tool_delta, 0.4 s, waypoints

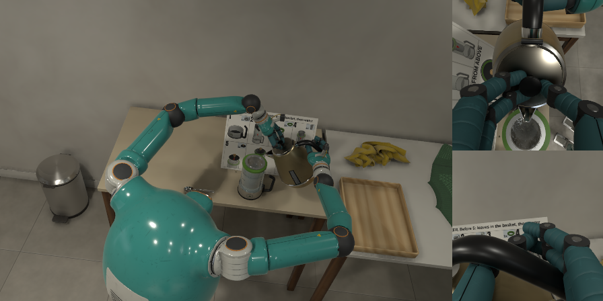R 453 1143 1173, 3 4 100, 100 8 -3, 0, tips 0 3 141, 12 3 144, -12 5 144. L 303 1144 1149, 59 80 -4, -9 1 -100, 9, tips 0 20 145, 12 -9 146, -12 -2 145. Base. Camera 1469, 5 72 69, 100 -7 0

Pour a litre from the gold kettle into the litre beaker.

R504500499500498504500t500519487i500484491m500485492 L499501501500499500560t500531499i500466499m500466501 B500500500
